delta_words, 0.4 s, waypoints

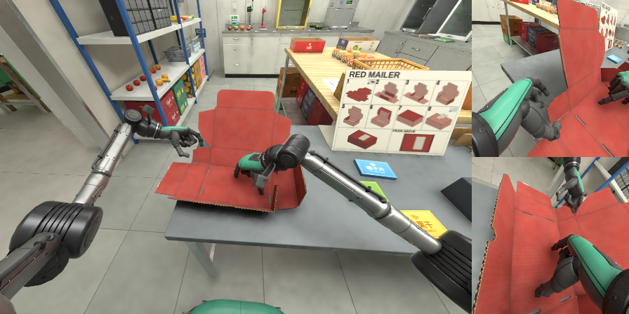R 33 428 315, -1 100 0, -76 -1 65, 64, tips 14 -8 124, 14 98 126, 7 44 66, -10 40 59, -21 40 54. L -162 399 449, 60 68 -42, -51 -7 -85, 41, tips 15 -8 118, 15 -86 118, 6 -44 74, -10 -40 66, -21 -39 60. Base. Head 4 32. Camera 443, -1 70 71, 100 1 0

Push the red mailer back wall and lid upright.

R right 2 down 20 tipnear 1 close 15t501511502i501494501m500501497r500501498l500501498 L right 34 up 8 near 2 tipnear 6 cw 8 tipleft 5 close 1t500500500i500500500m500500500r500500500l500500500 B500500500 E500500
